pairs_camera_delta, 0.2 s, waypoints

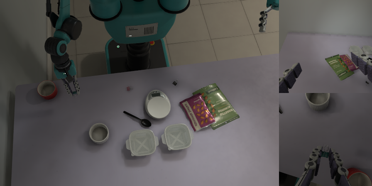R -301 -8 1213, 9 68 73, -96 24 -10, 18. L 556 -242 1092, -11 99 8, -93 -8 -37, 116. Camera 1980, 1 -40 -92

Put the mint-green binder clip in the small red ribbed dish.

R: position x=-72 y=-24 z=+17 rotation rx=+0.9 ry=+1.0 rz=+4.4 grip=-18 | L: position x=+0 y=+0 z=+0 rotation rx=+0.0 ry=+0.0 rz=-0.1
